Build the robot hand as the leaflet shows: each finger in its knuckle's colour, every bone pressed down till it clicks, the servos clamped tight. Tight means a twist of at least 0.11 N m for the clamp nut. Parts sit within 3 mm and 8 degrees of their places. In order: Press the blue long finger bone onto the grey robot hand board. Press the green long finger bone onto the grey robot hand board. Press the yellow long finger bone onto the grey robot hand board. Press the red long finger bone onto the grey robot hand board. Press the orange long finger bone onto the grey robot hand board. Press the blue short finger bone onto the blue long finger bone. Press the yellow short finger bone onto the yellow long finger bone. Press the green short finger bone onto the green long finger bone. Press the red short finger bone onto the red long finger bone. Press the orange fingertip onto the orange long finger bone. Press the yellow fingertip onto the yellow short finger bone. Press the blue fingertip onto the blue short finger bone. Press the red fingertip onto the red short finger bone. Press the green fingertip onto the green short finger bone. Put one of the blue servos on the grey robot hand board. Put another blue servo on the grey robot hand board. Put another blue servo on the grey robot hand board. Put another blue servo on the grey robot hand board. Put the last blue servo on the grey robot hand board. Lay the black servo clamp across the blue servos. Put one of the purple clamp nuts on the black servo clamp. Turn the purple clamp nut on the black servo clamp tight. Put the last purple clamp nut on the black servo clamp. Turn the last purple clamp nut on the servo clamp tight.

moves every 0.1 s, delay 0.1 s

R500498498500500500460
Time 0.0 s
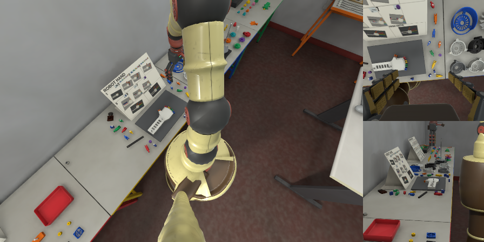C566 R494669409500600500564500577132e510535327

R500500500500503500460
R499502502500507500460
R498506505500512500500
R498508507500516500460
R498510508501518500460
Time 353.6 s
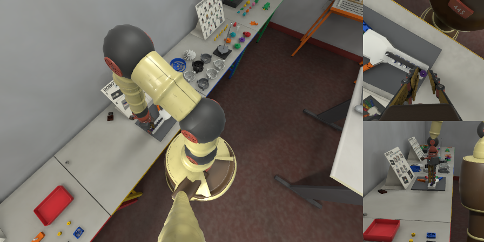C566 R448721334500600500497500400030e473553315

R501498500500467501500
R502498500500467500500
R501499501500466500500
R501499501500466500500
R501499501500467500500
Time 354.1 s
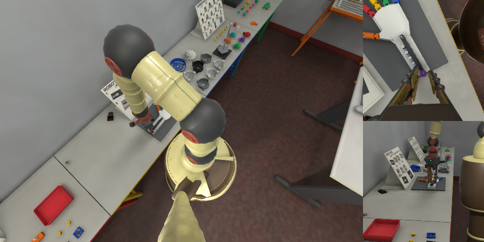C566 R448721334500600500552500414030e473553315

R501498500500467500500
R501498500500467500500
R501498500500467501500
R502499500500467501500
R502499500500467500500
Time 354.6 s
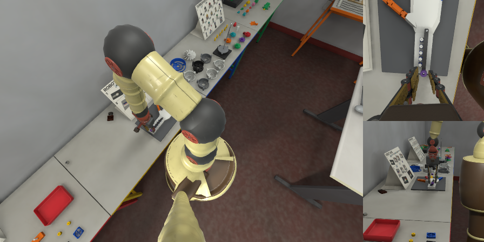C566 R448721334500600500590500457030e473553315

R502499500500467500500
R501498500500467500500
R501498501500467500500
R500498501500467500500
R500499500500467501500
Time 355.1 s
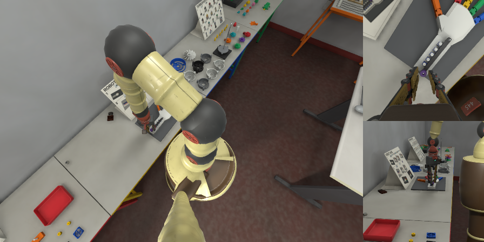C566 R448721334500600500599500513030e473553315

R501499500500467501500
R502498500500467500500
R501498500501466500500
R501499500501466500500
R501499500500467500500
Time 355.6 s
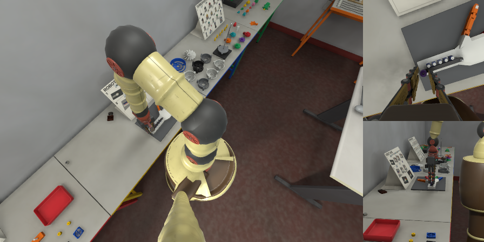C566 R447721334500600500575500566030e474553315

R501499500500467500500
R501499500500467500500
R502499500500467500500
R502498500500470500500
R501498500500481501500
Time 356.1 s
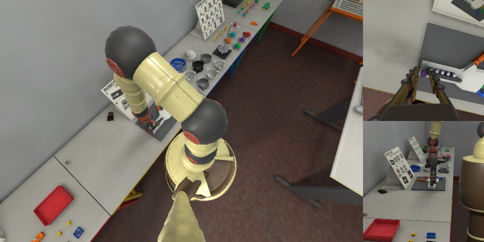C566 R447721334500600500527500596030e474553315

hold
R501499500500499500500
hold
hold
hold
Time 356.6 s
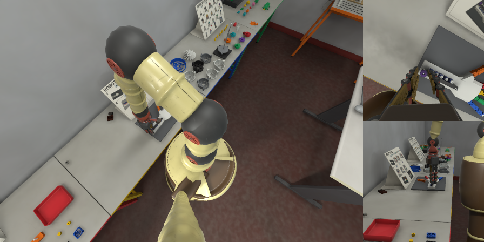C566 R447721334499600500510500600030e474553315

R502498500
hold
hold
R501499500500500500471
hold
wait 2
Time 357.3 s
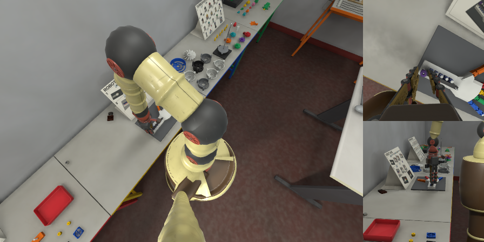C566 R447721334500600500510500599030e474553315

hold
hold
hold
hold
hold
